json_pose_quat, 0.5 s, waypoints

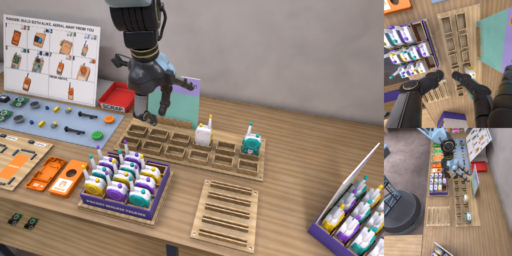R 698 255 203, 12 0 -99, 97 20 11, 17, tips 0 -21 176, 30 124 157, 0 19 178, -30 125 157. Camera 341 -167 650, 57 48 -67, 66 -75 3
{"arm": {"position": [0.698, 0.255, 0.203], "rotation": [0.044, 0.633, 0.772, 0.038], "gripper": 0.017, "thumb": [0.000, -0.021, 0.176], "index": [0.030, 0.124, 0.157], "middle": [0.000, 0.019, 0.178], "ring": [-0.030, 0.125, 0.157]}}

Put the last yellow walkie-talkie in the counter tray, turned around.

{"arm": {"position": [0.760, 0.230, 0.193], "rotation": [0.020, 0.288, 0.956, 0.051], "thumb": [0.000, -0.022, 0.176], "index": [0.030, 0.124, 0.158], "middle": [0.000, 0.020, 0.178]}}
